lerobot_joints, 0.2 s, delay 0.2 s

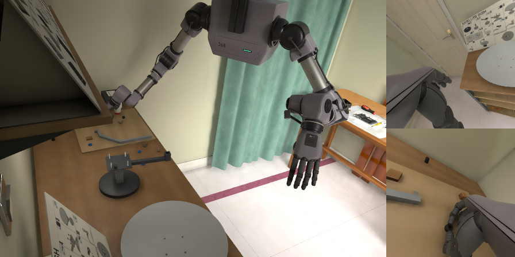R joints -21 37 71 -4 -36 82, 272 -638 6, 0 0 -100, 49 -87 0, 5, tips 16 31 108, 22 58 109, 5 44 74, -11 40 66, -27 38 59. L joints -1 43 124 26 -82 33, 461 420 306, 0 0 -100, -98 -20 0, 96, tips 15 12 123, 26 -105 124, 5 -106 125, -16 -106 122, -40 -102 103. Torso joints 630. Base. Camera 1271 486 857, -76 -42 -50, -52 85 9
{"right_j1.pos": -21.3, "right_j2.pos": 36.7, "right_j3.pos": 70.7, "right_j4.pos": -3.8, "right_j5.pos": -36.4, "right_j6.pos": 81.6, "right_grip.pos": 5, "right_thumb_x.pos": 15.7, "right_thumb_y.pos": 31.1, "right_thumb_z.pos": 108.0, "right_index_x.pos": 21.9, "right_index_y.pos": 58.3, "right_index_z.pos": 109.4, "right_middle_x.pos": 5.0, "right_middle_y.pos": 43.6, "right_middle_z.pos": 73.8, "right_ring_x.pos": -11.3, "right_ring_y.pos": 39.7, "right_ring_z.pos": 65.5, "right_little_x.pos": -27.1, "right_little_y.pos": 37.8, "right_little_z.pos": 59.3, "left_j1.pos": -1.5, "left_j2.pos": 42.7, "left_j3.pos": 124.0, "left_j4.pos": 26.4, "left_j5.pos": -82.2, "left_j6.pos": 32.7, "left_grip.pos": 100, "left_thumb_x.pos": 15.0, "left_thumb_y.pos": 12.0, "left_thumb_z.pos": 123.1, "left_index_x.pos": 25.9, "left_index_y.pos": -105.4, "left_index_z.pos": 124.4, "left_middle_x.pos": 5.0, "left_middle_y.pos": -106.2, "left_middle_z.pos": 125.3, "left_ring_x.pos": -16.1, "left_ring_y.pos": -106.4, "left_ring_z.pos": 121.7, "left_little_x.pos": -39.7, "left_little_y.pos": -102.0, "left_little_z.pos": 103.2, "t1.pos": 630.0, "forward.pos": 0.0, "left.pos": 0.0, "turn_left.pos": 0.0}

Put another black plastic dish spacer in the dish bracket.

{"right_j1.pos": -23.3, "right_j2.pos": 38.3, "right_j3.pos": 74.9, "right_j4.pos": -2.5, "right_j5.pos": -38.6, "right_j6.pos": 81.6, "right_grip.pos": 0, "right_thumb_x.pos": 15.7, "right_thumb_y.pos": 35.0, "right_thumb_z.pos": 106.9, "right_index_x.pos": 21.9, "right_index_y.pos": 55.3, "right_index_z.pos": 108.3, "right_middle_x.pos": 5.0, "right_middle_y.pos": 43.7, "right_middle_z.pos": 69.1, "right_ring_x.pos": -11.4, "right_ring_y.pos": 40.1, "right_ring_z.pos": 60.8, "right_little_x.pos": -27.1, "right_little_y.pos": 37.8, "right_little_z.pos": 56.3, "left_j1.pos": -1.4, "left_j2.pos": 42.5, "left_j3.pos": 124.0, "left_j4.pos": 26.3, "left_j5.pos": -82.3, "left_j6.pos": 32.7, "left_grip.pos": 100, "left_thumb_x.pos": 15.0, "left_thumb_y.pos": 12.0, "left_thumb_z.pos": 123.1, "left_index_x.pos": 25.9, "left_index_y.pos": -105.4, "left_index_z.pos": 124.4, "left_middle_x.pos": 5.0, "left_middle_y.pos": -106.2, "left_middle_z.pos": 125.3, "left_ring_x.pos": -16.1, "left_ring_y.pos": -106.4, "left_ring_z.pos": 121.7, "left_little_x.pos": -39.7, "left_little_y.pos": -102.0, "left_little_z.pos": 103.2, "t1.pos": 630.0, "forward.pos": 0.0, "left.pos": 0.0, "turn_left.pos": 0.0}
